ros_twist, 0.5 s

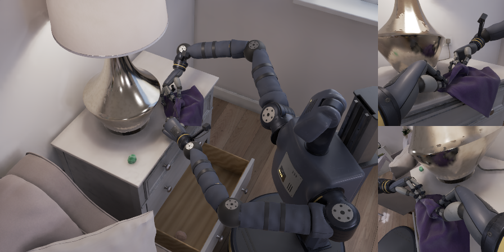R 383 -536 775, -12 76 -63, 99 5 -12, 0, tips 18 43 123, 26 52 126, 6 45 124, -11 101 121, -22 42 51. L 420 -428 759, -20 -75 -63, -60 60 -52, 0, tips 14 -42 126, 25 -48 125, 6 -52 127, -10 -43 56, -22 -42 51. Camera 692 661 2007, -19 -63 -75, -96 28 1

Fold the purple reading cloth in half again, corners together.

right_twist: {linear: {x: 0.000, y: 0.000, z: 0.000}, angular: {x: 0.00, y: 0.00, z: 0.00}}
right_gripper: {position: 0.000}
right_thumb: {thumb_x: 0.000, thumb_y: 0.000, thumb_z: 0.000}
right_index: {index_x: 0.000, index_y: 0.000, index_z: 0.000}
right_middle: {middle_x: 0.000, middle_y: 0.000, middle_z: 0.000}
right_ring: {ring_x: -0.007, ring_y: -0.007, ring_z: 0.006}
right_little: {little_x: 0.000, little_y: 0.000, little_z: 0.000}
left_twist: {linear: {x: 0.000, y: 0.000, z: 0.000}, angular: {x: 0.00, y: 0.00, z: 0.00}}
left_gripper: {position: 0.000}
left_thumb: {thumb_x: 0.000, thumb_y: 0.000, thumb_z: 0.000}
left_index: {index_x: 0.000, index_y: 0.000, index_z: 0.000}
left_middle: {middle_x: 0.000, middle_y: 0.000, middle_z: 0.000}
left_ring: {ring_x: 0.000, ring_y: 0.000, ring_z: 0.000}
left_little: {little_x: 0.000, little_y: 0.000, little_z: 0.000}
